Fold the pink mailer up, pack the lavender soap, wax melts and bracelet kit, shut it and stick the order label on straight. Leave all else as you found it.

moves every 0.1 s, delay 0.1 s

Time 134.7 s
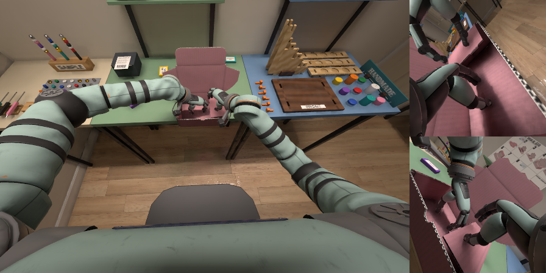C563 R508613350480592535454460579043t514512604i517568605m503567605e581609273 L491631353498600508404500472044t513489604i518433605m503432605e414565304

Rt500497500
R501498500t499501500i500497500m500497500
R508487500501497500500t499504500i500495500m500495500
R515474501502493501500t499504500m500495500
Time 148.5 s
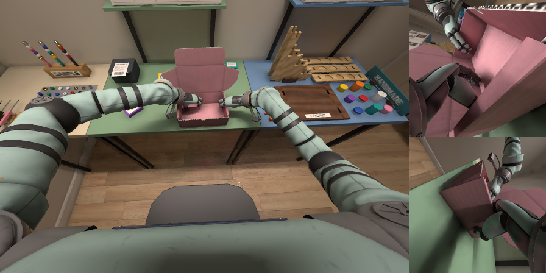C563 R523629357478587544404473504003t507536601i517551604m503553606e592600276 L485631361498593537402506479045t512490604i517433606m503432605e408567299

Rt507523487i500485493m501486493 B523500500
Rt508526485i500482492m501485493
Lt501498500
Rt508527484i499481491m499483492
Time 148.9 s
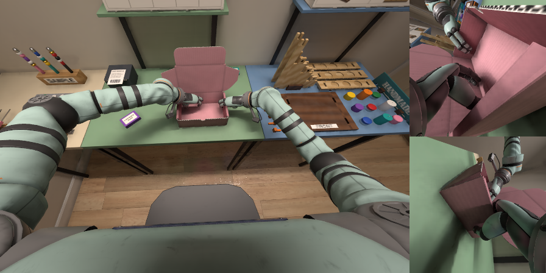C563 R523629356478587544404473504002t508537601i519550604m505553606e593600276 L485631360497593537402505480044t512489604i517433606m503432605e408567299

hold
hold
hold
Rt508526485i495484492
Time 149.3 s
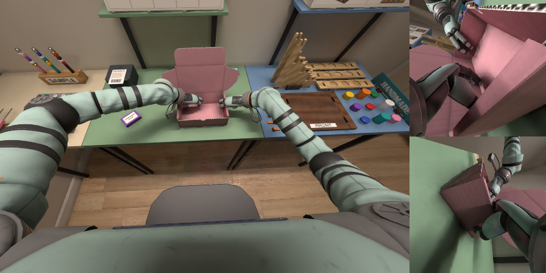C563 R523629357478587544404473504002t506536601i522549604m501553606e592600276 L485631361498593537402506480044t513489604i517433606m503432605e408567299

Rt509528483i495482491m503482491
Rt509527484
Rt508521489i498487494m504484492 Lt500501500
Rt506513495i500492497m504489496 L501498498t501505500i500496499m500496500
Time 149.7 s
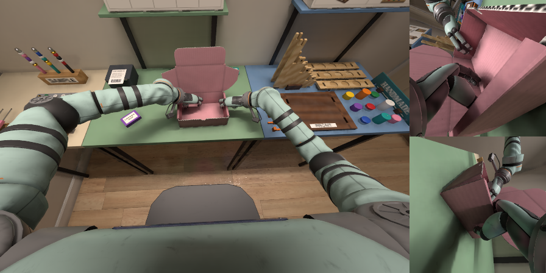C563 R523629357478587544404473504002t505536601i517549604m501553606e592600276 L485631361498593537402506480043t512488604i517433606m503432605e408567299

R499497499t502503499i501498499m500498499 L503496497t501512500i500491500m500491500
Rt499500500i500501500m497501500 L505492493498499500500t501517500i500486500m500486500
Rt500499500i500501500m497502500 L508485486493496499500t500514500i500487500m500487500
R500492498t500499500i500502500m499502500 L510477480489493497500t500507500
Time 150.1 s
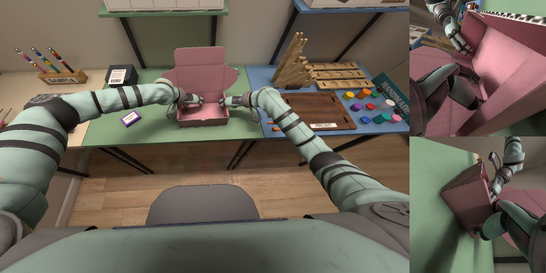C563 R523629357478587544404473504006t505534601i518551604m501554607e592600276 L487629358497594535403505478067t513502605i518421606m503422605e408565300

R500476496t501498499i500502500m499502499 L507468479487488496500
R500463494t502490501i500508501m500506499 L501462482486483496500
R502458495499502500500t506480502i500514501m501511498 L492458486487479496500
R506461497496506500500t506477503i500519501m502514499 L483460490490475496500
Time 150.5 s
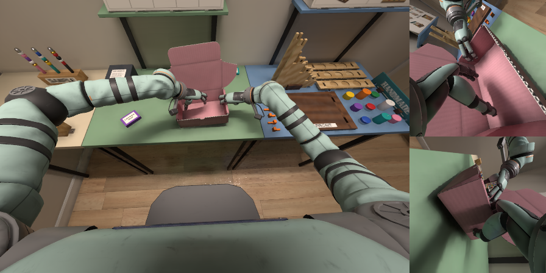C563 R524615355479587544404474506022t507525602i518559605m500561606e597595279 L487612349498599513412504453077t513506605i518416605m503416605e403556300

R512470499491512501500i500513501m503510500 L474471493493473497500
R518480501488518501500t503491501i500506500m502505500 L467482494495472498500
R521488503487521500500i500499500 L463491494496472498500
R521494503486522501500m501500500e507491502 L460496493497472499500
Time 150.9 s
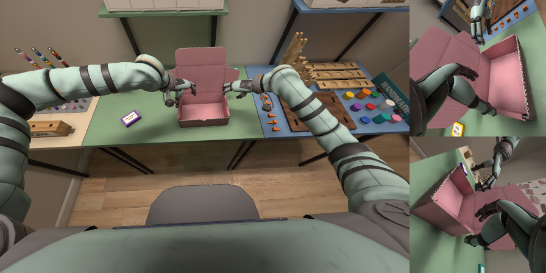C563 R530607355486593535408475529049t512509604i518571605m503570605e603588280 L476604347498600505435503424077t513506605i518416605m503416605e394550295

R521496504486522501500i500499500e505492502 L457497494498472499500
R521496504487522500500e505491503 L457497495498472499500
R522497504488522500500 L458498494498472500500
R522498505489523501500 L458500493499472500500
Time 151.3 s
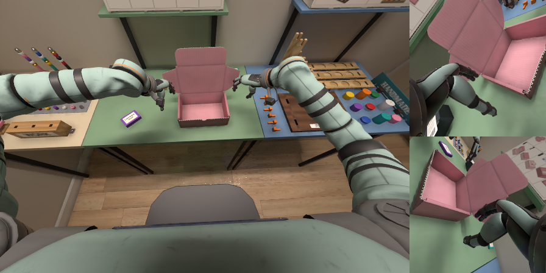C563 R540605357494598518423484562049t512508604i518570605m503570605e606584281 L458603345500600501473501404077t513506605i518416605m503416605e385547287

R522499507491524501500 L459502494499471500500
R521500507492524500500 L460505496499471500500
R519500508494524500500 L460508497499472500500
R517500509496525500500 L459511497499472501500e494497493
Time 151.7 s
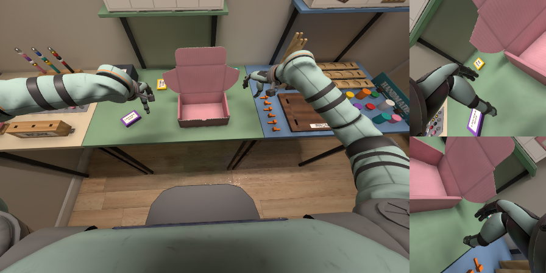C563 R550606360497600506451494587049t512508604i518570605m504570605e608581282 L440605343501600500516500401077t513506605i518416605m503416605e379546281

R517501509497526500500 L458513497499472501500
R516502509498525499500 L458513498500471501500
R515502510498525499500 L458513498500471501500
R514501509498522499500 L463510498500475501500
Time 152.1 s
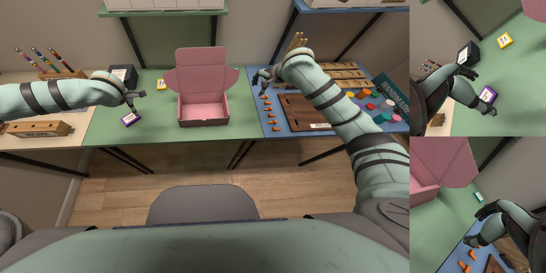C563 R558607365499600501493499600049t512508604i518570605m504570605e606580284 L419612342501600500561499421077t513506605i518416605m503416605e377546278

R508500504499513499500 L480505498500486501500
hold
L500499499
hold
